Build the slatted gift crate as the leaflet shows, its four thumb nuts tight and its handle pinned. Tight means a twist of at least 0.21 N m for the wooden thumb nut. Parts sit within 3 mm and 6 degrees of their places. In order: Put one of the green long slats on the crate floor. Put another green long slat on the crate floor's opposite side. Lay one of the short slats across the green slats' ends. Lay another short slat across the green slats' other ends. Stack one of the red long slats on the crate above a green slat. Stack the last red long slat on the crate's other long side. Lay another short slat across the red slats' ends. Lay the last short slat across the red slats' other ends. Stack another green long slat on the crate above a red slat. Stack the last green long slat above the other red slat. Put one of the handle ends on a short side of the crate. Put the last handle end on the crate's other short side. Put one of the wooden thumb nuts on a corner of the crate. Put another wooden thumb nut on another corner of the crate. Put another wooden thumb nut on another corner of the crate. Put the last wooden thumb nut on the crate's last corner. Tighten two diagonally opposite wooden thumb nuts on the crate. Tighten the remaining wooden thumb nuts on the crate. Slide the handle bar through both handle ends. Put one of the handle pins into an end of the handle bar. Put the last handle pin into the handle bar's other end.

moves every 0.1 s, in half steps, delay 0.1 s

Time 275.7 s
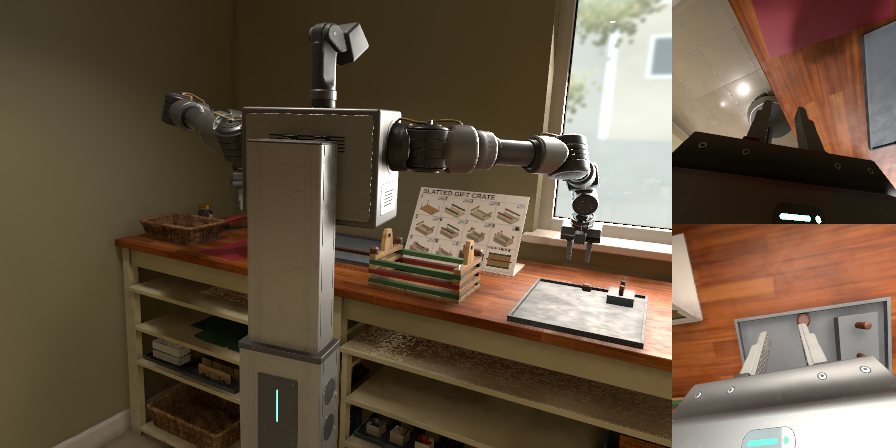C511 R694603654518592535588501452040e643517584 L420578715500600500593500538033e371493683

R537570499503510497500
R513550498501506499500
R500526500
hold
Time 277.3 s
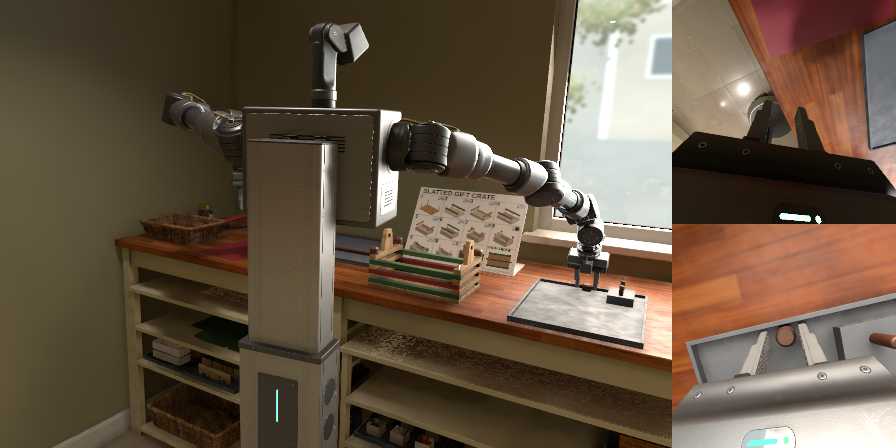C511 R701624653521591534584501446040e635536599 L420578715500600500593500538033e371493683

hold
R500498500499500499460
hold
hold
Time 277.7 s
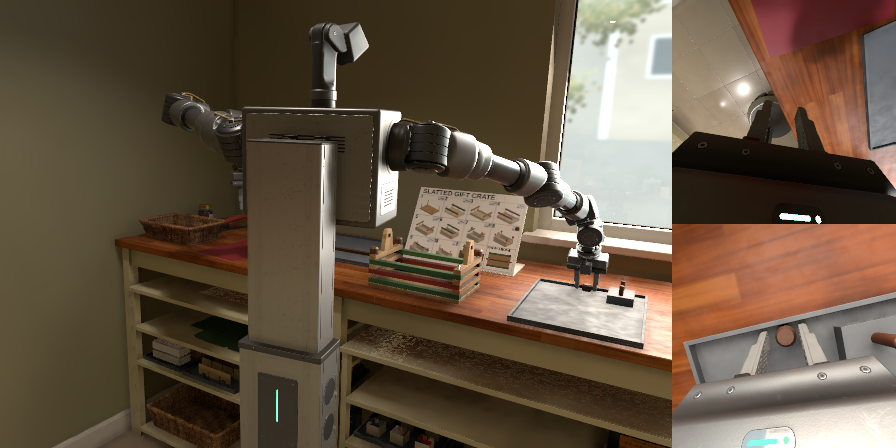C511 R701624653522591534584500446040e635536599 L420578715500600500593500538033e371493683

hold
hold
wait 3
R503488500
R503470500
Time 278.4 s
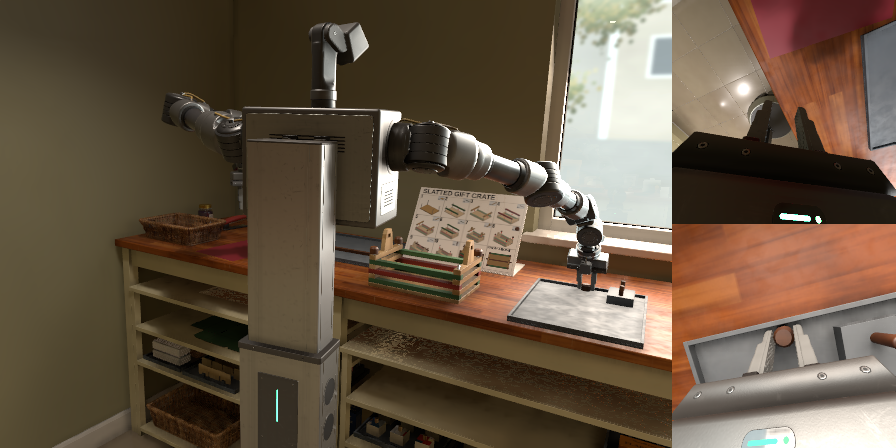C511 R701624653522591534584500446027e635536599 L420578715500600500593500538033e371493683

R503444500
R501424499
R501414499
R497420500
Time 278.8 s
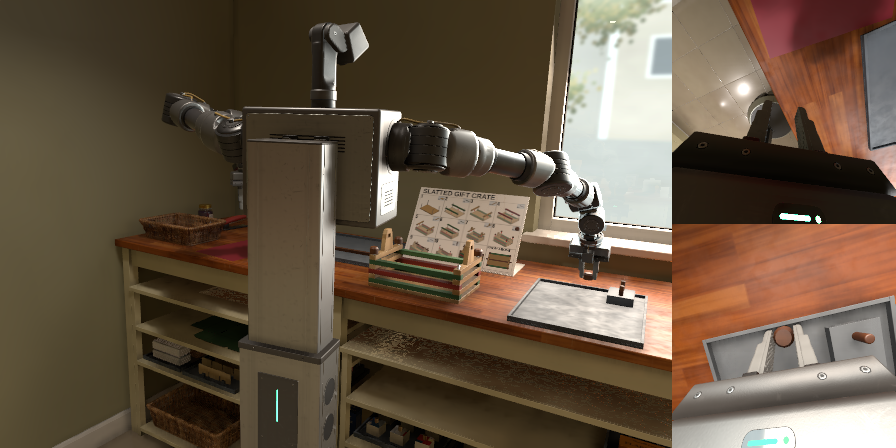C511 R702613653522591534584499446027e638529595 L420578715500600500593500538033e371493683

R496440502
R497462500
R499482499
R500492500
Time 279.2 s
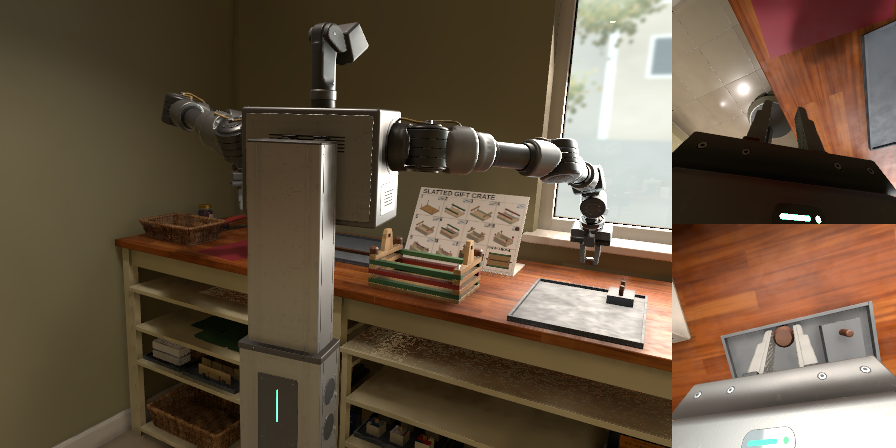C511 R701602653522591534584499446027e641520590 L420578715500600500593500538033e371493683

hold
hold
hold
B500500496
B500500484
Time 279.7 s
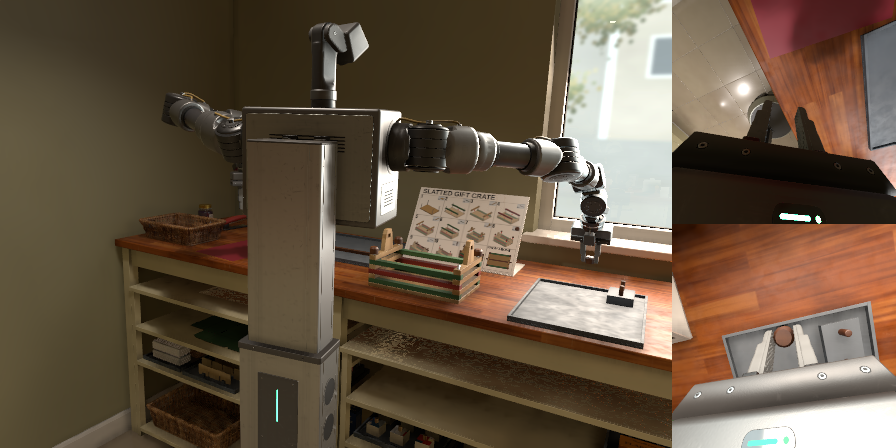C511 R701602653522591534584500446027e641519590 L420578715500600500593500538033e371493683

B500500466
R504502493 L506498500 B500500449
R507504492502500501500 B500500438
B500500432
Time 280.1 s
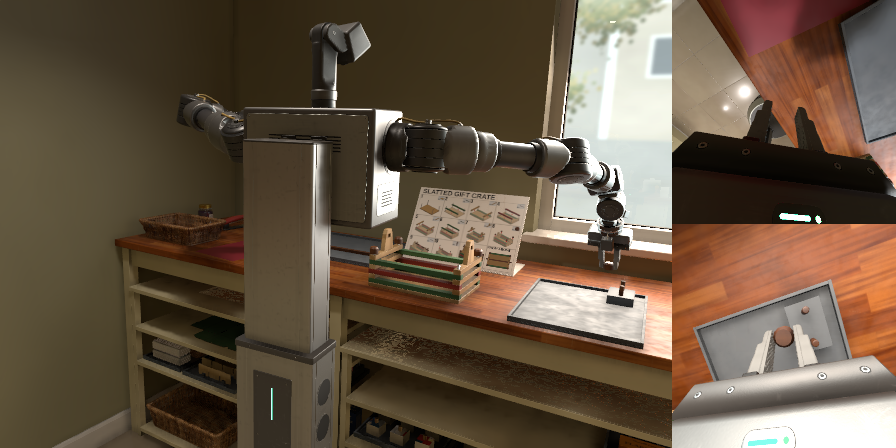C511 R708602630526592531578499437027e642519577 L436578721500600500596500527033e381493692

R502500497 B500500432
B500500436
B500500447
R496498503 B500500462
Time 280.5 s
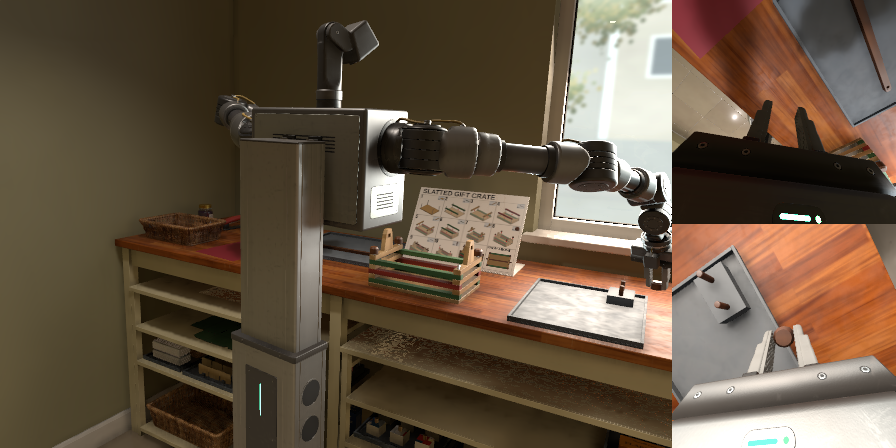C511 R716602585531591526565500424027e640519546 L466577727500600500600500509033e407493710

R498498504 B500500479
R498500505 L497502501
R499498508 L495502502
R498498506
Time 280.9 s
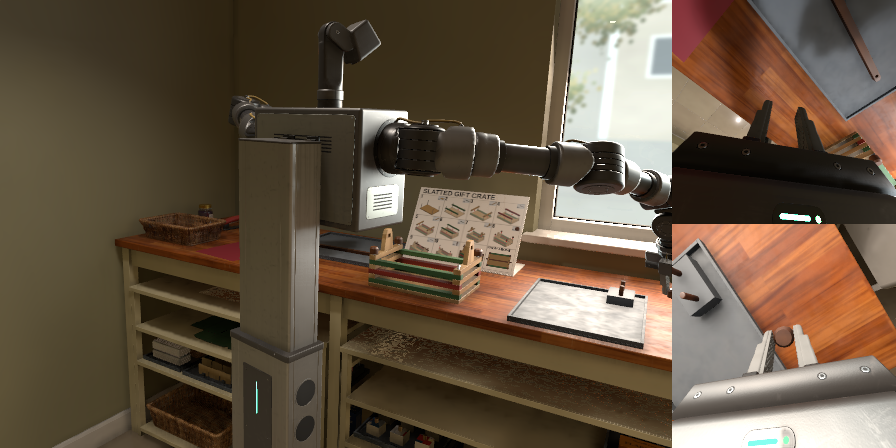C511 R717602573532591525560500420027e638520534 L475577728500600500600500503033e418493715

hold
hold
hold
hold
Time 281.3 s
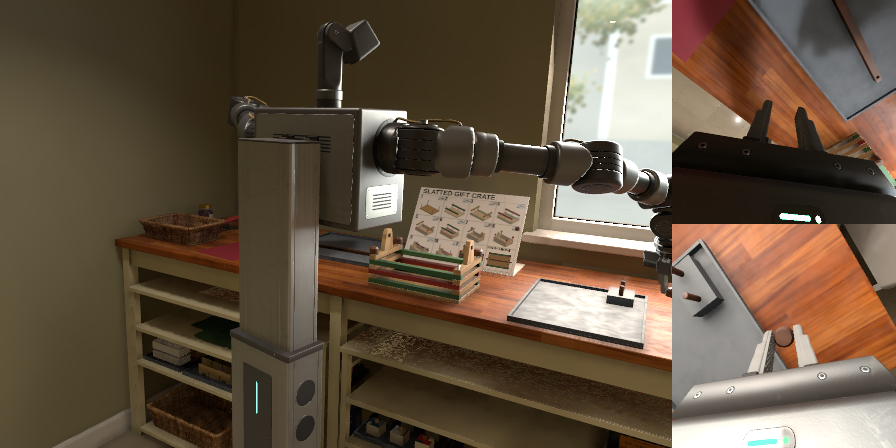C511 R716602574532591524561500420027e638520535 L474578728500600500600500503033e417493715

hold
R495498502
R482496507500492500500
R462494512500484500500
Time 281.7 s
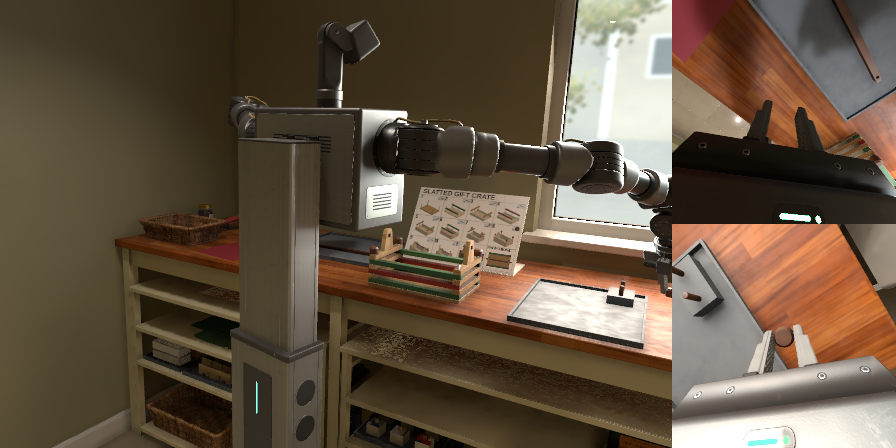C511 R716602574532591525561500421027e638519535 L474578728500600500600500503033e417493715

R430492520500472500500
R401488532500464500500
R385486540502456501500
R379486544502454501500
